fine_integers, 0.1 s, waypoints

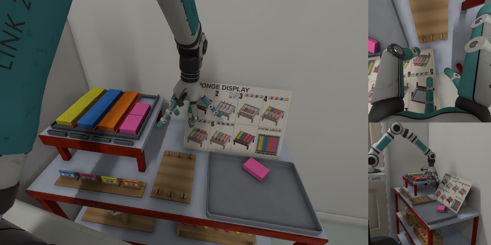R 615 -32 205, 0 0 -100, 81 58 0, 73, tips 0 -45 147, 111 -36 131, 26 36 147, -26 36 147, -111 -36 131. Base. Camera 99 -156 596, 76 20 -62, 29 -96 5
61528,-3164,20456,14304,27919,-14,7331,0,-4456,14702,11126,-3629,13065,2624,3622,14716,-2623,3616,14710,-11142,-3614,13056,0,0,0

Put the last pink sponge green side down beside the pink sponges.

61321,-8629,18911,17172,26223,-87,7351,0,-4427,14694,11333,-3692,12852,2591,3589,14710,-2517,3490,14701,-11344,-3719,12847,6,13,-4
